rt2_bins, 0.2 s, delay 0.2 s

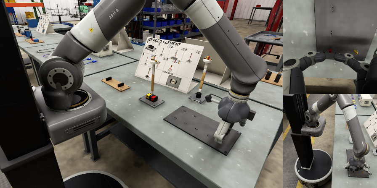R 511 -373 42, -1 0 -100, 99 10 -1, 18, tips 0 -22 158, 30 123 159, 0 19 160, -30 125 157. Camera -52 -535 504, 56 66 -50, 77 -64 2

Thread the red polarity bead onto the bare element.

0 128 128 122 128 128 128 225 128 128 128 128 128 128 128 128 128 128 128 128
